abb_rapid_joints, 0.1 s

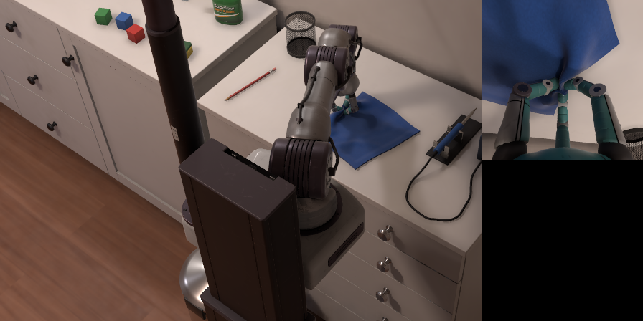R joints -28 88 35 57 -46, 503 241 10, 0 0 -100, 26 96 0, 5, tips 0 -11 118, 7 4 118, -8 5 118. Torso joints 705. Camera -641 -632 1443, 45 50 -74, 66 -75 -11
MoveAbsJ [-28.4,88.2,34.8,57.0,-46.3], vmax, fine, tool0;
g_MoveTo 5.2;
Set_thumb [0.0,-10.9,118.4];
Set_index [6.7,3.9,117.7];
Set_middle [-8.0,4.6,117.7];
Set_torso [704.8];

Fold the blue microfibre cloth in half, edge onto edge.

MoveAbsJ [-28.5,88.5,34.4,57.0,-46.3], vmax, fine, tool0;
g_MoveTo 0.0;
Set_thumb [0.0,-10.4,120.3];
Set_index [4.9,3.0,119.2];
Set_middle [-6.2,3.2,119.1];
